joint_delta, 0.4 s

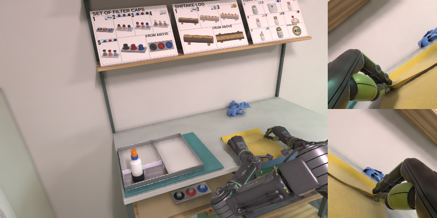R joints 38 36 -73 104 -46 -59 97, 569 -107 22, 79 7 -61, 61 5 79, 0, tips 15 42 125, 24 49 125, 6 49 127, -10 43 56, -22 42 51. L joints 32 37 -64 104 -47 -48 93, 570 106 23, 78 -13 -62, -61 10 -79, 0, tips 14 -43 125, 24 -49 125, 6 -47 124, -10 -43 56, -22 -42 51. Torso joints 405. Base. Camera -258 694 699, 88 -23 -41, -28 -95 -9

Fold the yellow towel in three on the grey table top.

R509501506504516503488516t500488499i500515500m500517499r500497508l501497507 L511498503500518502487514t501514500i500487500m499483501r500502508l501502506 B500500500
